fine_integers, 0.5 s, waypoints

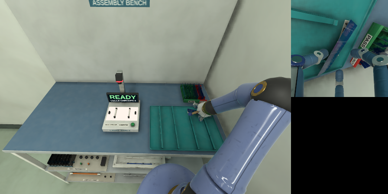R 563 -215 49, 55 -16 -82, 79 -23 57, 52, tips 0 -34 146, 30 17 146, -29 17 146. Base. Head 0 46. Camera 21 151 738, 70 0 -72, 0 -100 0
56315,-21497,4870,20896,15634,4923,5201,0,-3424,14642,2975,1679,14641,-2922,1661,14621,0,0,0,2,7982

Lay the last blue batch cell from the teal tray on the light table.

57278,-21681,3887,20888,15632,4937,5201,0,-3425,14637,2983,1688,14648,-2848,1590,14546,2,-48,-1,-6,7976
